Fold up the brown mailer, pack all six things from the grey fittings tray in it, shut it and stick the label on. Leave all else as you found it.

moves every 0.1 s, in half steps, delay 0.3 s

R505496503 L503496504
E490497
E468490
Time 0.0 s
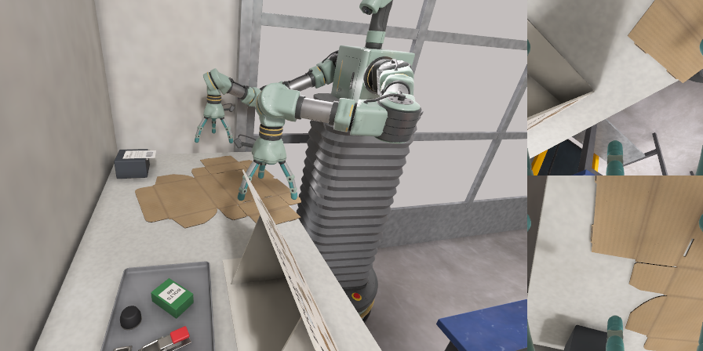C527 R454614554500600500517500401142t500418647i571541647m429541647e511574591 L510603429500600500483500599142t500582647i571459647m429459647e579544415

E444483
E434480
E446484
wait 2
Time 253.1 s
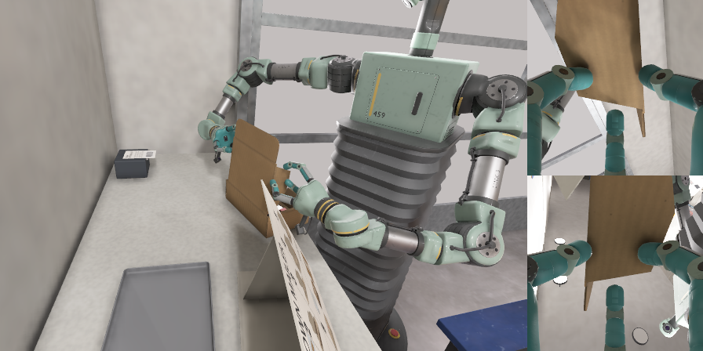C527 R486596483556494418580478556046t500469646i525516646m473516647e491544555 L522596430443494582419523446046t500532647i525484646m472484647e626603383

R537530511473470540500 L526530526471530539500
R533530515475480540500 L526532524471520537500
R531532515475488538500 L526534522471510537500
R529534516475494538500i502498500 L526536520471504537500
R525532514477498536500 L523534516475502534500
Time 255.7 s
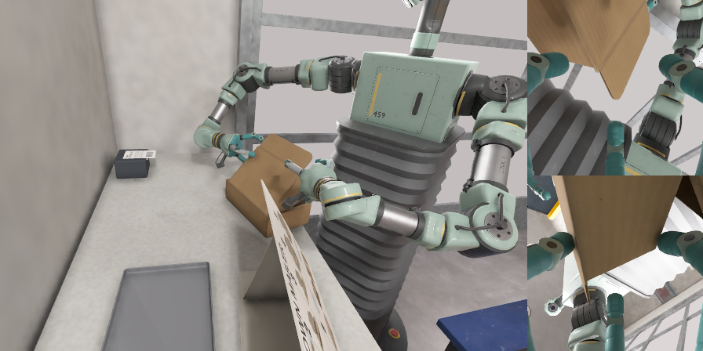C527 R503604493588505453545524586077t500453646i542525646m462522647e488548548 L534588433482522596412452495083t500549647i544475646m458476646e614584370

R510500505496504498500i501500500 L447518587473520508500
R512502503492508495500 L465516561482512505500
R514504499485514491500t500501500 L483510534
R516504497481520488500
R518504495479522486500t500504500
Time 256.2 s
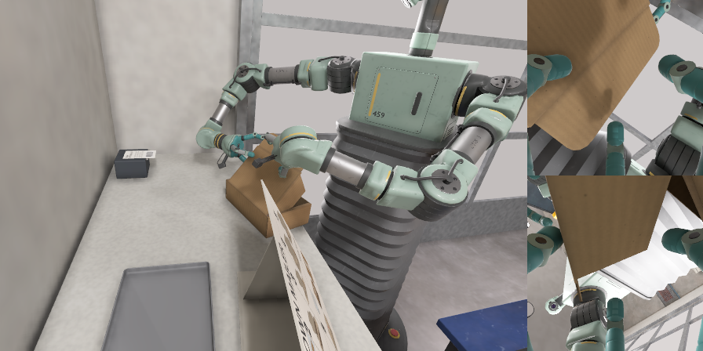C527 R504605494587502450547526584091t500443646i545526646m456526647e489548549 L521585453497543590417448522082t500549646i542475646m458476646e590570379

R514504495483518487500t500505500
R510502497t500505500
Rt500506500
Rt500506500
Rt500507500
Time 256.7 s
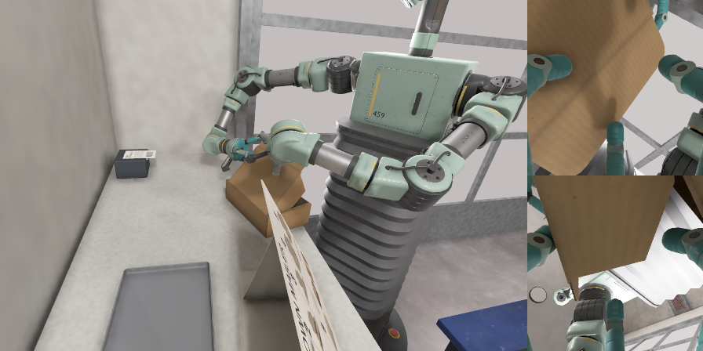C527 R506606493580489441559531574092t500443646i545526646m455526647e490552549 L518587456499547588419448526082t500549646i542475646m458476646e586568382

Rt500504500i497499500m502499500
Rt500507500i491495499m508495499
R504496500t500512499i485492498m515491498
R502496498t500516499i483490497m517490497 L505500508496500504500
R500494496500498500500t500503500i504502501m496502500 L510510529487502511500e493504511
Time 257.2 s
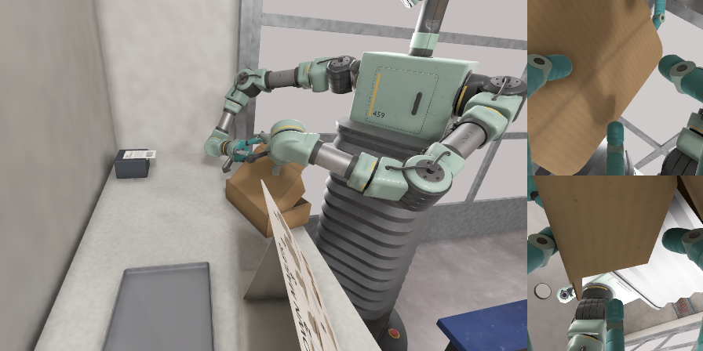C527 R506606493579487440561531573090t500445646i545526646m455526647e490553549 L518587457499547588419448526082t500549646i542475646m458476646e586568382

Rt500500501i510506502 L511514537483504513500e491504513
Ri512506502 L511510531
Rt500499500i506503500
Ri501500500
hold
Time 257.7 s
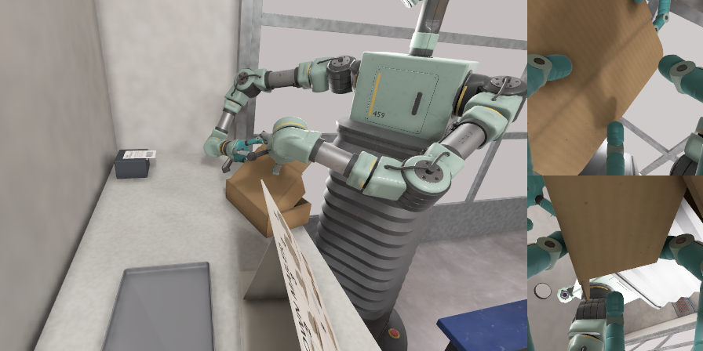C527 R506606492579487440561531573074t500452647i538522646m463521646e490553549 L519588460497551586421446530082t500549646i542475646m458476646e586569383

hold
R502496498 L504500504498500502500m500499500
Rt500503500i498499500m502499501 L507502509494500504500
R500496496t500504499i495497499m505497500 L513506515479504516500m500498501
R498494496t500502500i498499500m502499501 L520508520464508529500
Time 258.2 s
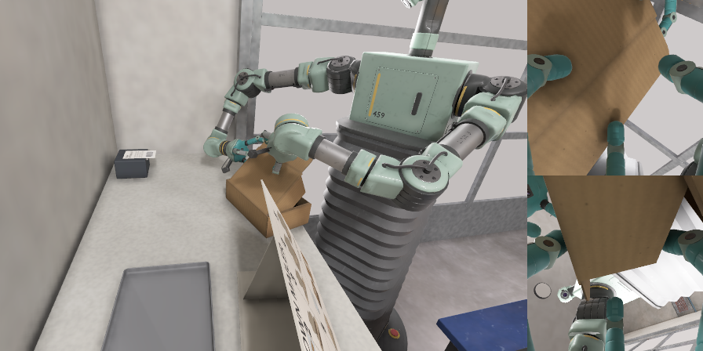C527 R505606492579487440561531573082t500451647i543524647m458524646e490553549 L519589461497553585423445532082t500549646i542475646m458477646e585569384

R498494494500498500500t500502500i497498500m503498500 L524512522450508544500
R498494494t500507500i492495499m508496499 L524518522442506555500
R498494494t500511498i484490497m513492497 L522526518443504559500
R498494494t500513498i479488496m516491496 L515532513449504556500
Rt500498501i496498500m495501501 L508536503458502550500
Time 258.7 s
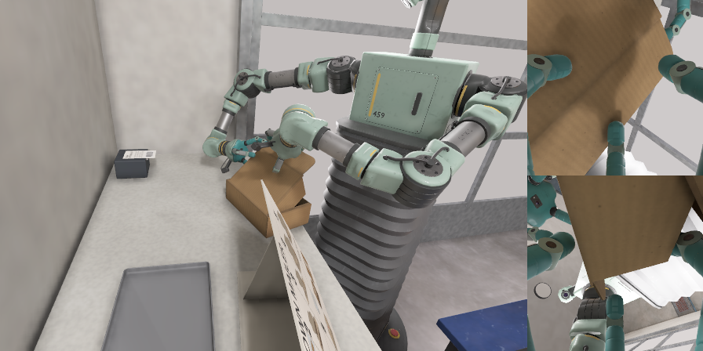C527 R505606492579487440560531573078t500454646i542525647m461522647e489553548 L521591464492565575431442543082t500549646i542475646m457477647e585565382

Rm485505504 L500536496469500541500m500492501
Rm476506506 L491536489480500530500m499491501
Rm485503502 L483532487489500517500m499491500
Rm497500500 L476528482498500502500m500493500
R502498502m502499499 L472526480505500492500m500494500
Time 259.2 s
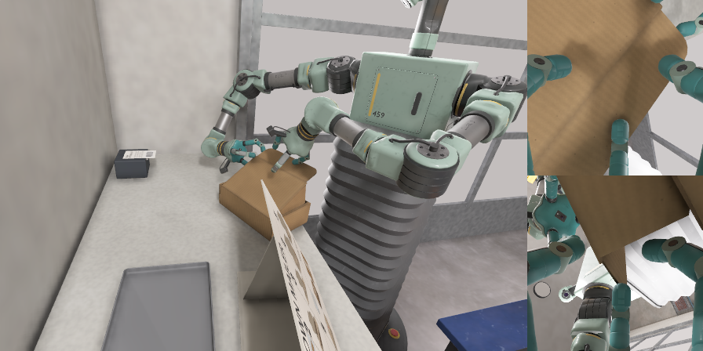C527 R504605491580486441560532573057t500460646i532518646m473519645e489554547 L522597465466579551454439565080t500549646i542475646m458480647e585559379

Rm504499500 L472522480511500485500
Rt500496500i504502500m499501500 L474518482513500483500
R504496502t500491500i508505500m494504500 L483510485m499499500
R506496501 Lm503500500
R506496503 Lm506501500
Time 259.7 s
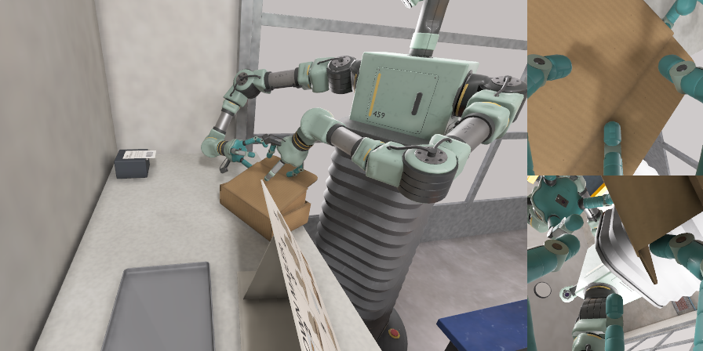C527 R504605491580487441560531574069t500458647i536521646m462521647e489554547 L517604462465579550456439565083t500549646i542475646m458472647e585562380

R503496508 L500500498m509501500
R485494533 L513506507489500515500m510501500
R467492561 L525514516480500530500m512502499e512516495
R467492561 L534518521477500538500m513502499
R479492540 L532518521479500536500m513502499
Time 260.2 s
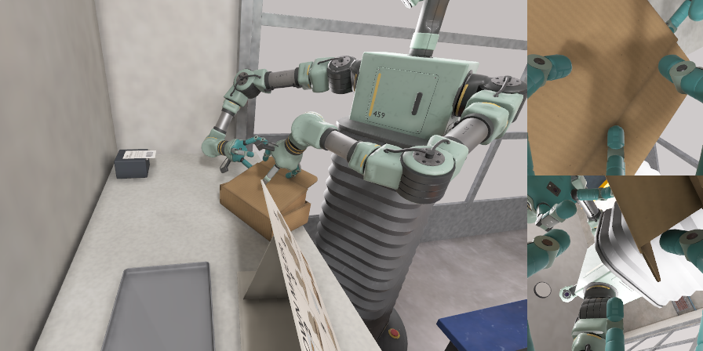C527 R504605491580487441560531574085t500449647i543525646m457525647e489553547 L515605460469579553452439563087t500549646i542475646m451473647e585562380

L526516518484500529500m511501500
L519516512488500521500
L513512507493500515500
hold
Lm503500500
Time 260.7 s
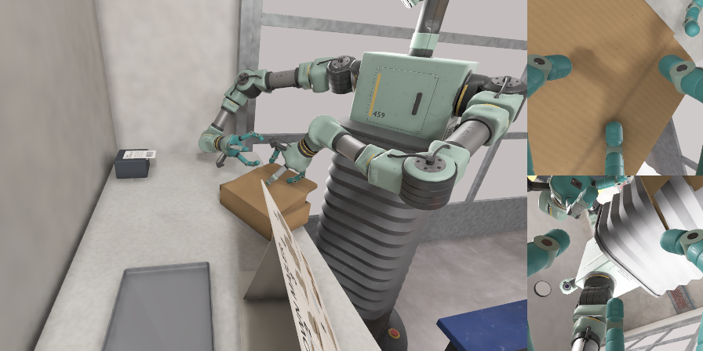C527 R499604500580487441560531574085t500449647i544525646m456525647e490554549 L520609463454577544464439571081t500549646i542475646m460475646e587566380

L502498502m502500500
Lm501500501
Lm500499501
Lm499499501
hold
R506496500 Lm498499500
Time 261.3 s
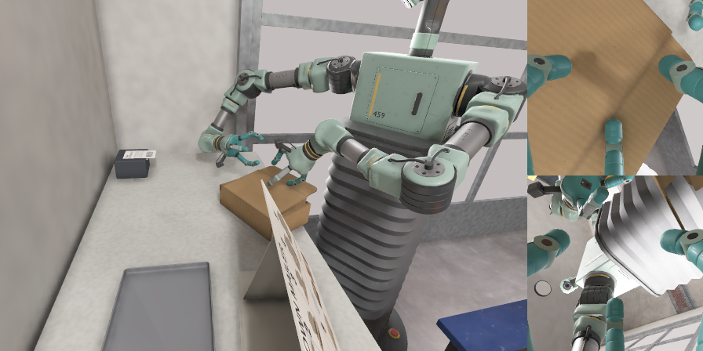C527 R499604500580487441560531574085t500449647i544525646m456525647e490554549 L521610464450576542468439572079t500549646i542475646m462476647e588568380

Lm497499500
hold
Lm496499500
hold
Lm495499500
hold
L506488500m494498500
L510466495
L524444480505504508500
L553432457516510519500
L581440433525518530500m499500500
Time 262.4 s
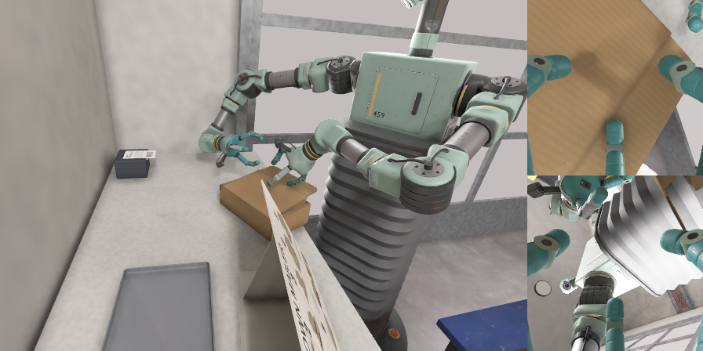C527 R499604500580487441560531574085t500449647i544525646m456525647e490554549 L521610464450576542468439572081t500549646i542475646m459476646e588568380

L603458415533522537500m500500501
L609478411535524539500m501500500
L602496419535524539500m502500500e692524426
L581502435531520536500
L551502458522512524500m502501500
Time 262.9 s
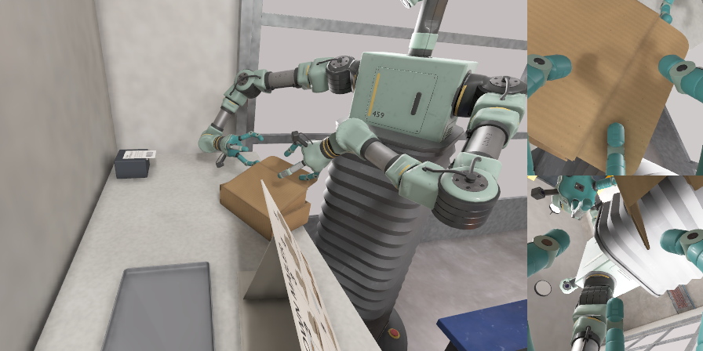C527 R499604500580486441560531574085t500449647i544525646m456525647e490553549 L531599456444564553482428567084t500549646i542475646m455475647e604569366

hold
hold
hold
L504498500
L504498500
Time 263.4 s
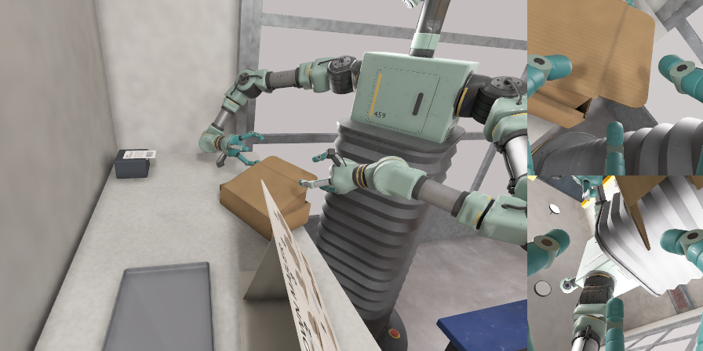C527 R499604500580487441560531574085t500449647i544525646m456525647e490554549 L546598443441540570506415553082t500549646i542475646m457475647e633571355

hold
hold
B497497507
B492490523
B487483539
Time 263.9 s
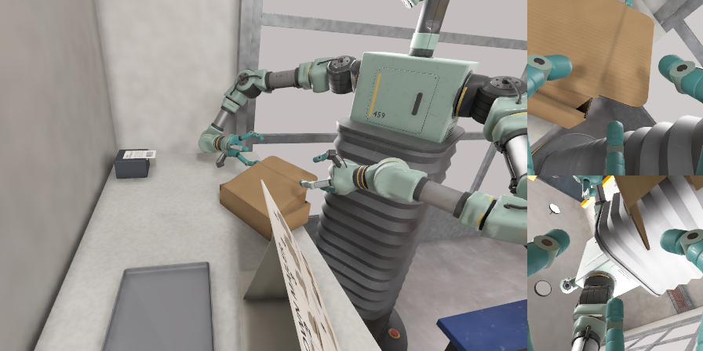C527 R499604500580487441560531574085t500449647i544525646m456525647e490554549 L546599443441539571506415552082t500549646i542475646m458476647e633571355

R502498508 B485480546
B486483541
B492489525
hold
hold
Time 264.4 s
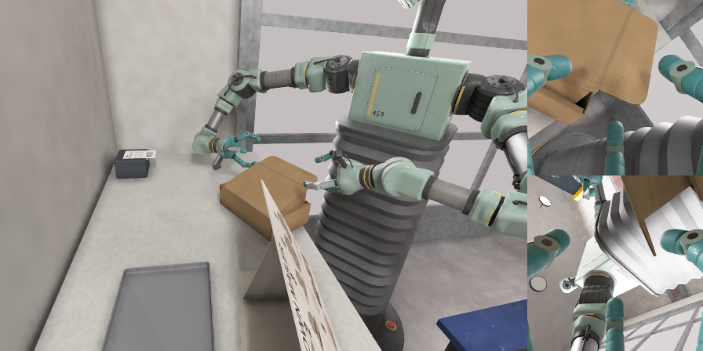C527 R496604496585487449553531579085t500449647i544525646m456525647e483554544 L548599443435539565501415552082t500549646i542475646m458476647e643571364

hold
hold
hold
hold
hold
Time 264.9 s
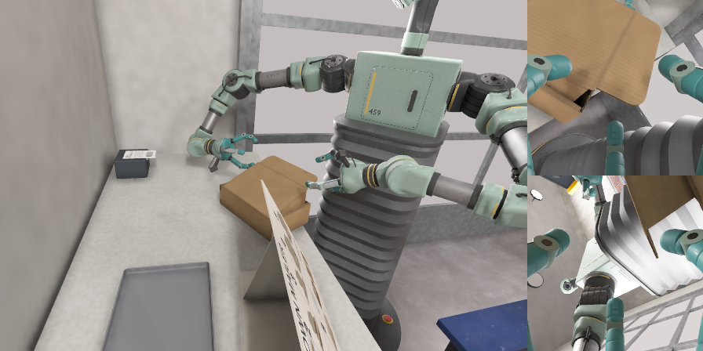C527 R495604493587487453549531581085t500449647i544525646m456525647e479554541 L549599443432539562499415552082t500549646i542475646m458476647e648570369

hold
hold
hold
hold
hold
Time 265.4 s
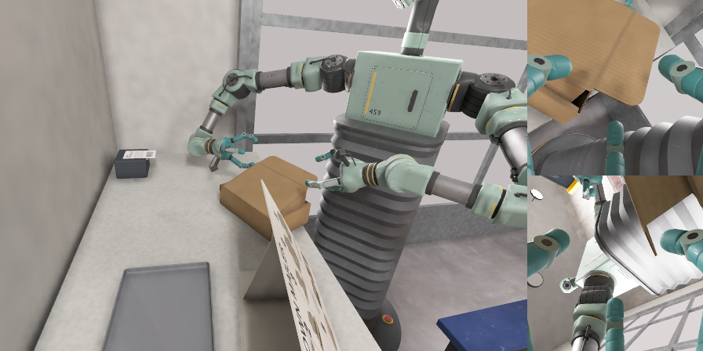C527 R495604495587486452549531581085t500449647i544525646m456525647e479554541 L549599445432539562499415553082t500549646i542475646m458476647e648571369

L502500504500502500500
L496512508500508500500
L487526509500516500500
L479538509500522500500
L475540511500522500500
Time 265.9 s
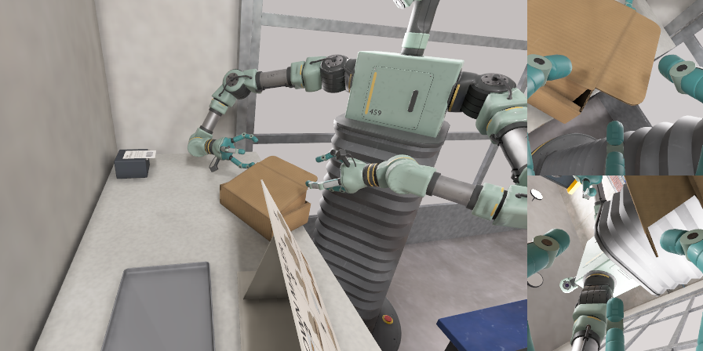C527 R495604494587487453549531581085t500449647i544525646m456525647e479554541 L549599444432539562499415553082t500549646i542475646m458476647e648570369

L469526522500516500500
L466510536e439502513
L461496544e429488512
L461490544e429480510
L468474528e446474505
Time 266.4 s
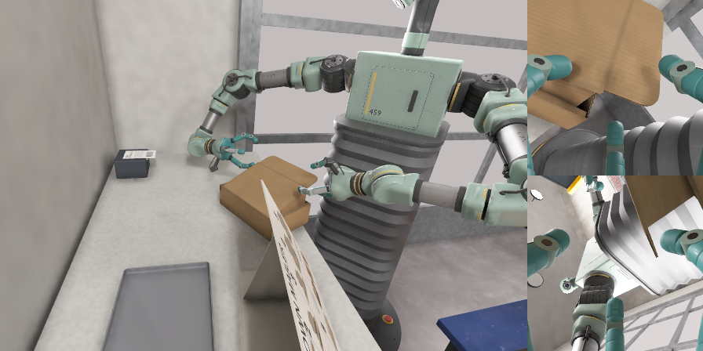C527 R495604494587487453549531581085t500449647i544525646m456525647e479554541 L545606446441539570505415552082t500549646i542475646m458476647e639567369

Rt500498500i502501500m498501500 L477456511e466468498
R500498496 L484440495e482464493
R496500492500498498500 L485434487e488462491
R493502490500498496500 L483432483e490464491
R491502487 L479432479e490468493
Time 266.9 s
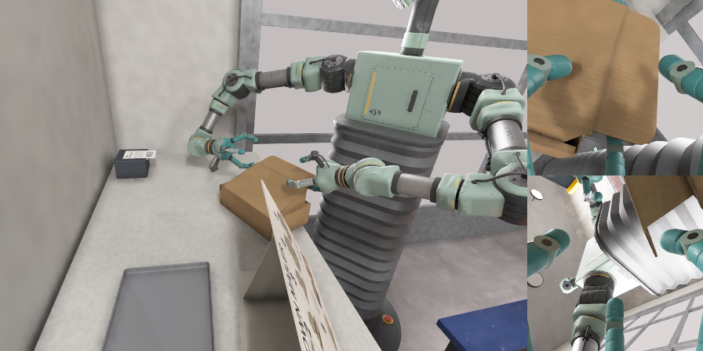C527 R495604495587486453549531581086t500449647i544525646m456525647e479554541 L537603453442539571506415552082t500549646i542475646m458476647e627563370

R489502487500498496500 L477438479e492476496
R489500487500496496500 L479444479e490482499
R489500489500496496500 L483454483e494488500
R493500488500496496500 L487464485e494490500
R509502480 L491476489
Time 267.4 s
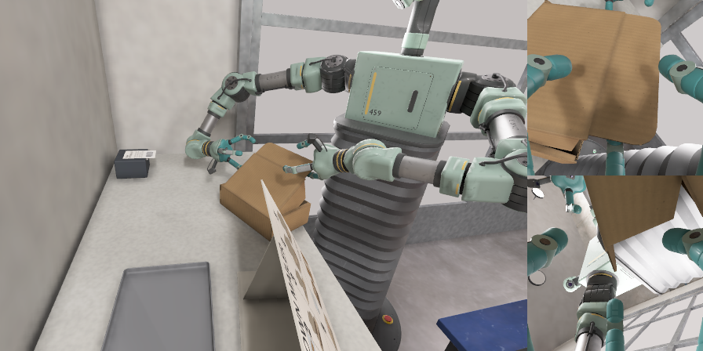C527 R493605493587485453549530582089t500447647i545526646m455526647e479556538 L533590449442539571506415552082t500549646i542475646m458476647e625556368

R526502473
R536500468
R536498470
R527498477502502500500
hold
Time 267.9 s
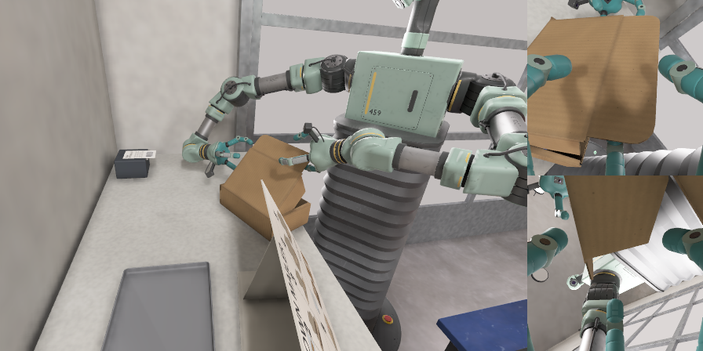C527 R492606489588483456548529583089t500447647i545526646m455526647e478559534 L529584446442539571506415552082t500549646i542475646m458476647e624553368

hold
hold
hold
Ri500499500m501500500
R504496498t500504500i495497500m505497500
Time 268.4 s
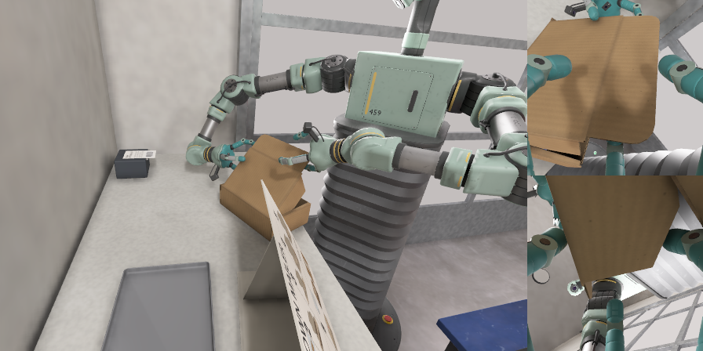C527 R496606485588483455548528583088t500447647i544526646m455526647e478558534 L529584446442539571506415552082t500549646i542475646m457475647e624553368

Rt500509499i489493499m511494499
R502498496t500510499i488493499m512493499 L504498500
Rt500514498i483490497m517490497 L512502499500500502500
R502498498t500499501i501501501m502499501 L524508493
Rt500503500i498497500m501500500 L543508474
Rt500508499i492493498m504498499 L550500457502500496500
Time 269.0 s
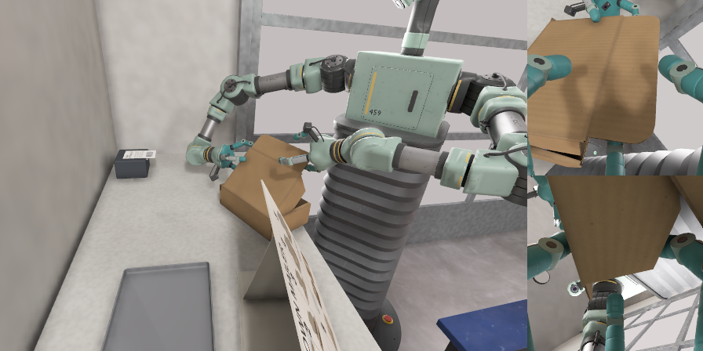C527 R496607485588483455548528583069t500454646i535521646m465520646e478558534 L529584446442539571506415552082t500549646i542475646m457476647e624553368

Rt500514497i484489495m512493496 L525476453512496471500
Rt500514497i484489495m512492496 L486458465523494441500
Rt500516497i483488495m510494497 L446460501533492418500
Rt500511498i487489496m503498500 L424480538537490408500
Rt500508499i492491498m496502502 L420504562537490404500
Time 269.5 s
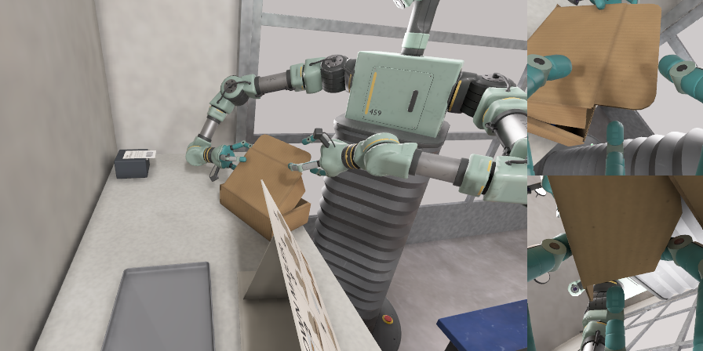C527 R496606484587483455549528583057t500457646i533521646m476514644e478559534 L536584439444541572499413549082t500549646i542475646m458476647e632555366

Rt500505500i495493499m493504503 L426520570537488404500
Rt500504500i497494499m492505502 L436526563537488404500
Rt500503500i498495500m493504502 L449528553535490410500
Rt500503500i499496500 L466520534526492435500
Rt500502500m496502501 L485510519514496465500
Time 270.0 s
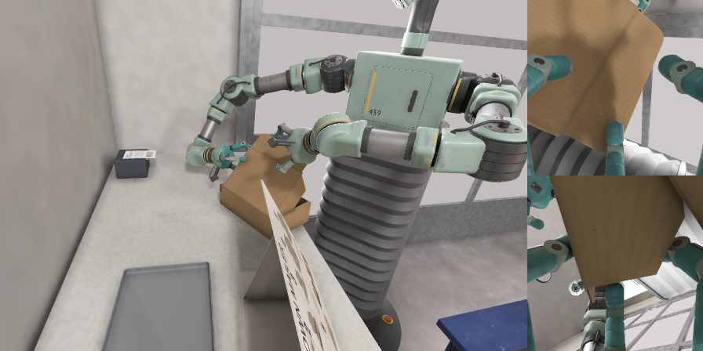C527 R496607484587482454549528582056t500458646i532520646m476514644e478559534 L521583448470551581441424526082t500549646i542475646m458476647e608545374

Ri498497499m497502501
R504496498500498502500i498497499
Rt500504500i496496499m501500500
Rt500505499i494495498m503498499
Rt500506499i493494498m504498499
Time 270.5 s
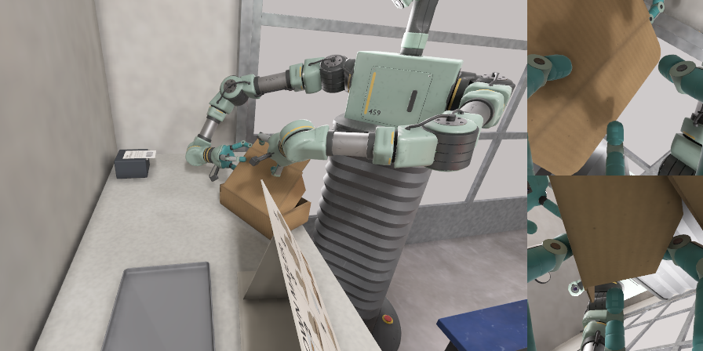C527 R496607484587482455549528583063t500457647i534520647m470518646e478558534 L516586453484547587416447514082t500549646i542475646m458476647e593547385

R504498500500498500500t500504499i495494498m502499499 L501502512498500502500
R504498502498496498500i497495499m499500500 L500512530494498502500
R502498502496492496500t500502500i498496500m497501501 L506518544481502509500
R502498500494490496500i499497500m497502501 L511516547461506522500
Ri498496499m499501500 L520514539440510535500e484402503
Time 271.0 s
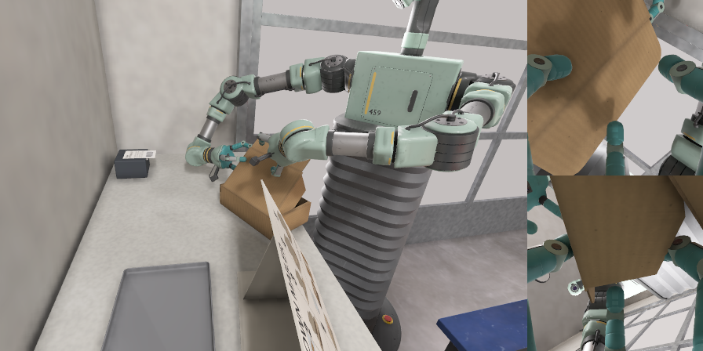C527 R496607484588482455548528583059t500458646i533520646m472516645e478559533 L516587454484548586416447514082t500549646i542475646m458476647e593547385

Rt500504500i496495499m501500500 L522516533427510544500m500499500
R504494500498498500500t500502500i495496499m501500500 L523522527427508546500
Ri494498499m499500500 L517526519435504548500m501496500
Ri498501500m495503501 L511530511448502543500m501495500e468366562
Ri497501500 L504532502462502536500m503492501e468400564
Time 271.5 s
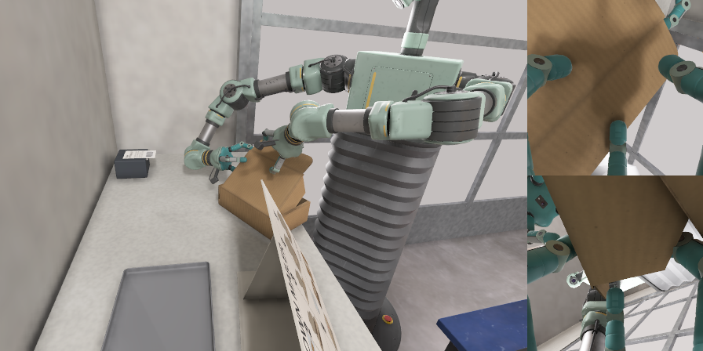C527 R496607484589479460545530584061t500460646i536519647m470517646e478562530 L517591461476570567428440536081t500549646i542475646m457480646e591535386

L502524498477502521500m505492501
Ri495500499 Lm506491501
Lm506491501
Ri494499499 Lm505492501
Lm505491501
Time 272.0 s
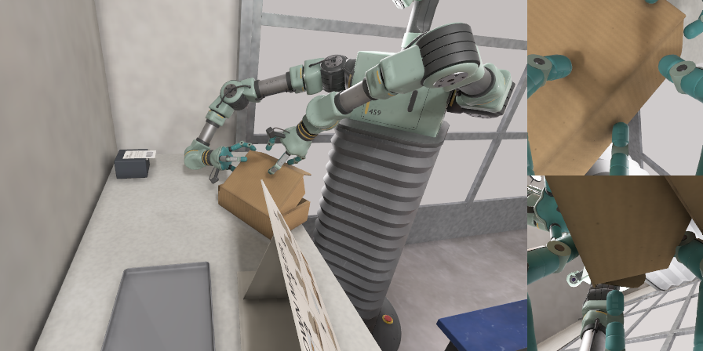C527 R496607485589478460545530584065t500460647i538521647m466520647e478562530 L518597463459579546444438556083t500549646i542475646m454481646e586510396

R504496500i494499499 L506498502500500500500
Lm505490500
Ri493498499 Lm505489500
L502500498m505489499
hold
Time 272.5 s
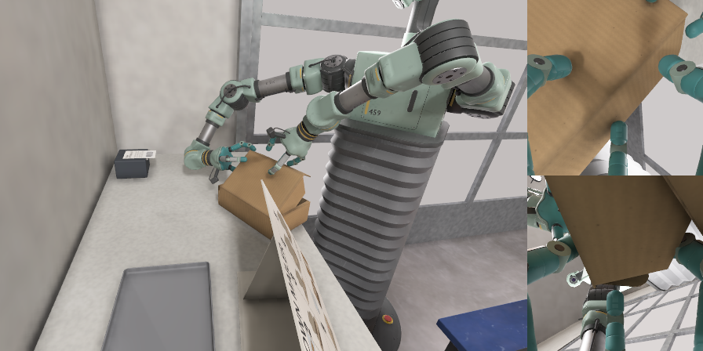C527 R496607484589478460545530584065t500460647i536521647m466520647e478562530 L519597463459579546444438556082t500549646i542475646m457479647e585509398

hold
Ri493497499 Lm503491500
Rt500501500i495498500m501499500
Rt500505500i499499500m504497500 L500504496502496498500
Ri500499500 L496506496508492492500
Rt500502500i495497499m504498499 L496508496506490494500
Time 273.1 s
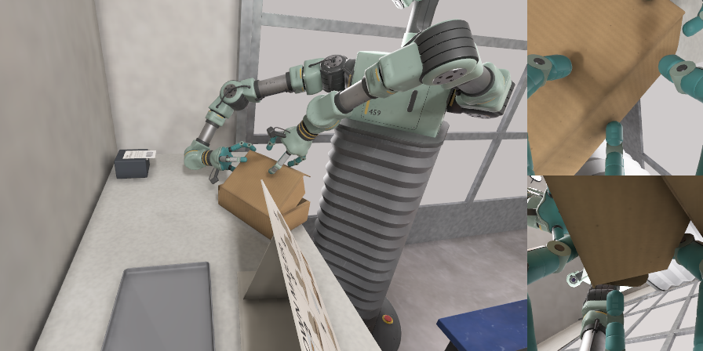C527 R496607484589478460545530584065t500460647i536521647m466520647e478562530 L519596463459579546444438556082t500549646i542475646m459475646e585509397

Rt500507498i485491496m511494496 L500510498498492502500e491502510
Rt500514495i476487492m518490492 L504510502487496509500m502494500e487482523
Rt500516495i475486492m518490493 L508510506481500515500m502495500e489496515
Ri477487493m513493495 L506512504481500517500m501496500e496526494
Rt500513496i481487495m505497499 L502514500481500521500e499552482
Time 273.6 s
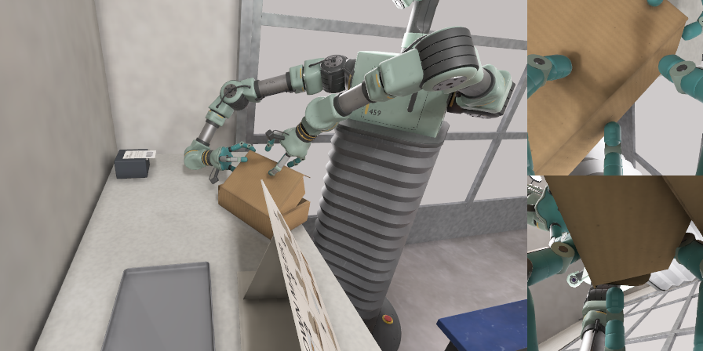C527 R496607484589478460545530584058t500464646i536521647m471516646e478562530 L518597463459578547440438551083t500549646i542475646m459473646e585511396

Rt500511497i484489496m499500501 L494518492483498519500m501497500e501558478
Rt500508498i488490498m496502502 L485520483m501498501
Rt500506498i491492498m494503502 L481522477496498506500m501498501
Rt500504499i493492499m492504503 L477522473504498496500m501499501e494512504
R506494500t500504499i493493499m491505504 L476520469511498489500e491502510
